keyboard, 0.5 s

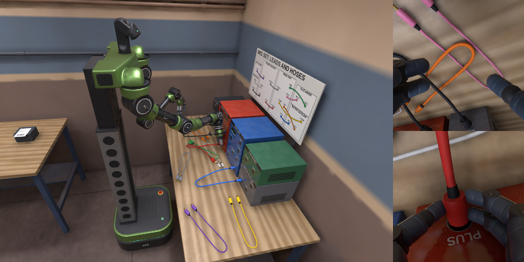R 234 1005 1316, 16 97 18, -14 -16 98, 19, tips 0 -21 145, 12 14 145, -12 16 145. L -84 926 1643, 20 98 -6, 32 0 95, 60, tips 0 39 137, 12 -38 139, -12 -38 139. Base. Camera 1061, 2 56 83, 100 -4 0

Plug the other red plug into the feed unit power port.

R> d2 w1 x15 L> x1
